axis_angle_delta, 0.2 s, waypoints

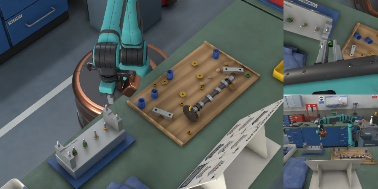R 291 -614 201, 0 1 -100, -22 97 1, 14. Camera 888 -1549 1533, -29 57 -77, 90 43 -2

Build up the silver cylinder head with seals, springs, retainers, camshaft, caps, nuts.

position: -1.7 -7.0 0.5; rotation: -0.25 0.21 -0.95 2.1; gripper: 0.0
